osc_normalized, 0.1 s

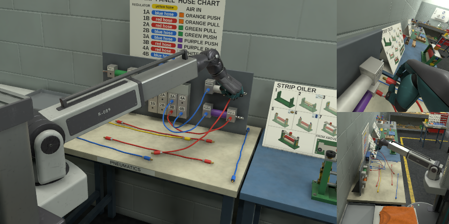R 833 -308 202, 34 15 -93, 18 -98 -9, 0, tips 19 36 104, 19 59 104, 7 32 69, -8 29 63, -16 31 55. Base. Camera -561 -793 719, 80 46 -38, 51 -86 4

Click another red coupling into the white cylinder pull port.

[0.000, 0.000, 0.000, 0.000, 0.000, 0.000, 1.00, 0.000, 0.000, 0.000, 0.000, 0.000, 0.000, 0.000, 0.000, 0.000, 0.001, 0.004, 0.008, 0.001, 0.000, 0.008, 0.000, 0.000, 0.000]
